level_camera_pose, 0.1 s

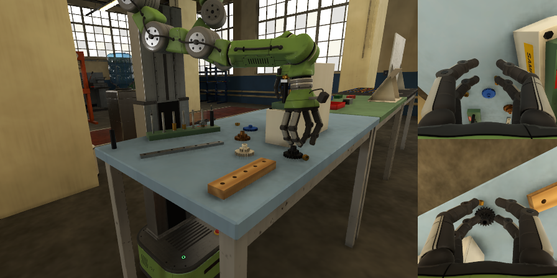R 268 195 649, 4 99 -12, -93 -1 -37, 28, tips 18 -22 147, 18 22 146, -18 21 147, -18 -22 147. L 373 113 1150, 0 100 0, 39 0 -92, 30, tips 18 23 147, 18 -23 147, -18 -23 147, -18 23 147. Base. Camera 1118, -1 27 96, 100 3 0
R567549412504599488407499463028t500500500i500500500m500500500r500500500 L593528537500600500539500408030t500500500i500500500m500500500r500500500 B500500500

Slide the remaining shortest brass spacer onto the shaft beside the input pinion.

R572552410505599487407500462027t500501500i500499500r500501500 Lt500499500
